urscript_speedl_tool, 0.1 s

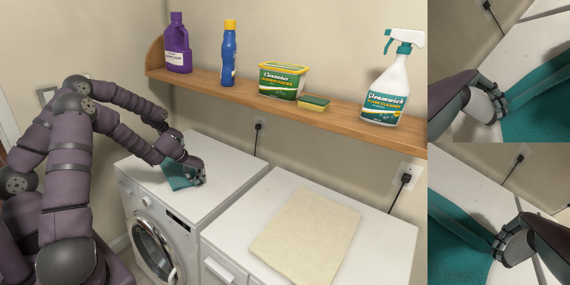R -84 693 880, 0 100 0, 90 0 44, 0, tips 14 35 139, 20 48 141, 3 46 141, -12 42 136, -27 45 121. L -193 692 1114, -1 100 0, -90 -1 -44, 0, tips 16 -33 140, 23 -45 142, 5 -44 140, -13 -43 136, -27 -45 121. Camera 721, 1 49 87, 100 -1 0

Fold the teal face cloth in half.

speedl(in_tool([-0.001, 0.006, -0.001, 0.00, 0.00, 0.00]), a=5) # right
rq_move(255) # right
set_thumb([-0.019, -0.205, 0.065]) # right
set_index([0.012, 0.150, 0.040]) # right
set_middle([0.000, 0.110, 0.020]) # right
set_ring([-0.005, 0.096, 0.000]) # right
set_little([0.004, 0.081, 0.005]) # right
speedl(in_tool([0.000, -0.006, 0.000, 0.00, 0.00, 0.00]), a=5) # left
rq_move(255) # left
set_thumb([-0.021, 0.205, 0.070]) # left
set_index([0.014, -0.170, 0.050]) # left
set_middle([-0.002, -0.105, 0.020]) # left
set_ring([-0.005, -0.091, 0.005]) # left
set_little([-0.005, -0.101, 0.005]) # left
